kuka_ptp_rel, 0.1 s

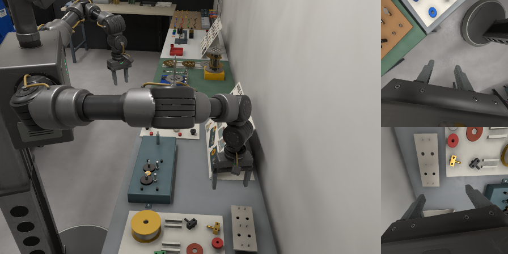R joints 105 37 -127 75 -67 19 -132, 601 -405 1017, 0 0 -100, -98 18 0, 98. L joints 122 66 -122 136 -79 7 88, 360 400 1063, 0 0 -100, -94 -34 0, 50. Torso joints 824. Camera 212 -1030 1705, 30 78 -54, 94 -33 4

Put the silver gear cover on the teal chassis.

R: PTP_REL {A1 -1.64, A2 -0.78, A3 -0.62, A4 -4.81, A5 0.48, A6 1.28, A7 -0.17}
R: GRIP(108.0)
L: PTP_REL {A1 -0.01, A2 0.07, A3 -0.02, A4 -0.08, A5 -0.01, A6 -0.01, A7 -0.14}
